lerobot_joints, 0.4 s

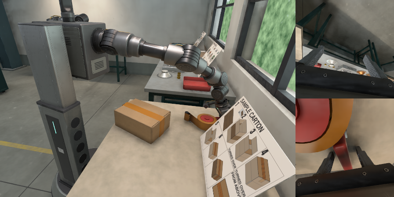R joints 53 82 -93 55 -41 5 137, 316 -851 15, 13 -28 -95, 91 41 1, 61. L joints 98 46 -83 123 -72 1 114, 506 184 286, 27 -38 -88, 82 57 0, 110. Torso joints 731. Base. Camera -644 -806 589, 80 39 -45, 44 -90 2
{"right_j1.pos": 52.8, "right_j2.pos": 82.4, "right_j3.pos": -92.6, "right_j4.pos": 54.9, "right_j5.pos": -40.6, "right_j6.pos": 4.8, "right_j7.pos": 136.5, "right_grip.pos": 55, "left_j1.pos": 98.2, "left_j2.pos": 46.0, "left_j3.pos": -82.9, "left_j4.pos": 123.1, "left_j5.pos": -72.1, "left_j6.pos": 0.7, "left_j7.pos": 114.5, "left_grip.pos": 100, "t1.pos": 731.5, "forward.pos": 0.0, "left.pos": 0.0, "turn_left.pos": 0.0}

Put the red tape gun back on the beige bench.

{"right_j1.pos": 55.8, "right_j2.pos": 85.0, "right_j3.pos": -90.5, "right_j4.pos": 57.8, "right_j5.pos": -45.1, "right_j6.pos": 2.9, "right_j7.pos": 134.8, "right_grip.pos": 55, "left_j1.pos": 98.2, "left_j2.pos": 46.0, "left_j3.pos": -82.9, "left_j4.pos": 123.1, "left_j5.pos": -72.1, "left_j6.pos": 0.7, "left_j7.pos": 114.5, "left_grip.pos": 100, "t1.pos": 731.5, "forward.pos": 0.0, "left.pos": 0.0, "turn_left.pos": 0.0}
